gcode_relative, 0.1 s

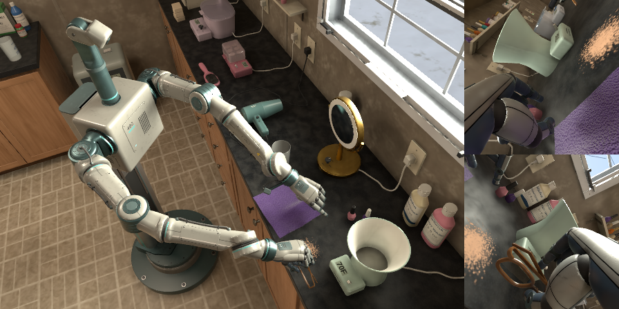R 830 -220 81, 51 -8 -86, 70 63 35, 17, tips 16 19 122, 15 69 122, 7 32 70, -8 29 64, -17 31 56. L 803 16 43, 42 20 -89, -84 46 -29, 6, tips 21 -43 121, 21 -92 122, 6 -36 87, -8 -31 78, -19 -32 71. Camera 915 -683 1135, -34 57 -75, 91 40 -11

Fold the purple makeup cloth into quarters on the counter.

T1 G91 G1 X0.0 Y0.0 Z0.0 A0.0 B0.0 C0.0 S1.4
T2 G91 G1 X-0.8 Y0.8 Z-6.2 A0.0 B0.0 C0.0 S5.7
